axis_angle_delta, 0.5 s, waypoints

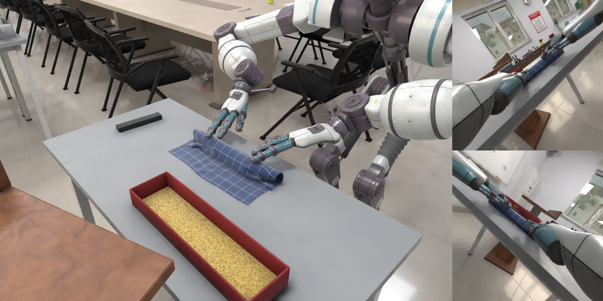R 646 -172 756, 36 15 -92, 85 34 39, 36, tips 73 128 92, 38 177 120, 7 191 124. L 636 71 758, 35 -14 -92, -86 35 -38, 36, tips 72 -128 92, 37 -178 119, 6 -191 124. Base. Camera 1303 580 1363, -54 -64 -55, -76 65 -2

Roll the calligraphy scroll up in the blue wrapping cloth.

right position: 2.3 0.1 -0.1; rotation: -0.13 0.98 -0.15 0.9; gripper: 3.2; thumb: 0.0 0.1 0.0; index: 0.0 0.0 0.0; middle: -0.1 -0.6 0.7
left position: 2.3 -0.1 0.0; rotation: 0.08 0.99 -0.13 0.3; gripper: 3.5; thumb: 0.0 0.0 0.0; index: 0.0 0.0 0.0; middle: 0.1 0.3 0.4
base: 0.0 0.0 0.0
